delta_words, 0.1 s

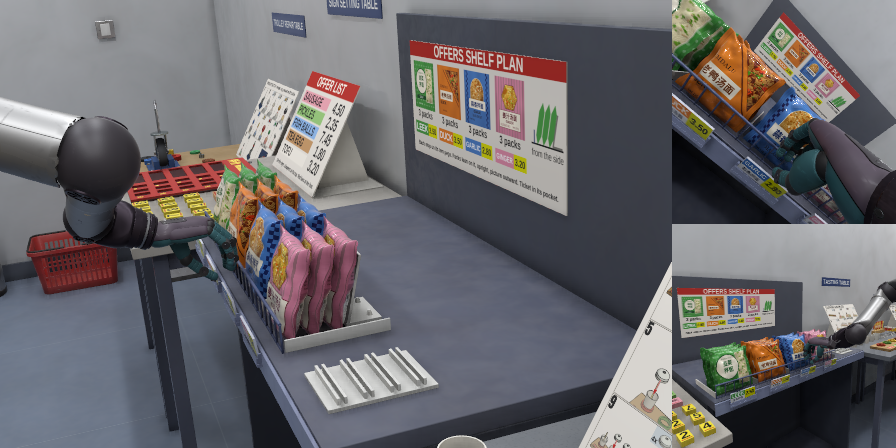R -239 470 1314, 45 88 13, 80 -46 39, 16, tips 15 31 124, 21 61 125, 4 63 125, -13 62 121, -27 64 109. Base. Camera 527, -3 30 95, 100 8 0

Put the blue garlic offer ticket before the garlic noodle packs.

R left 26 up 13 near 9 open 26t500481500i500519500m500514500r500517500l499516501 B500500500
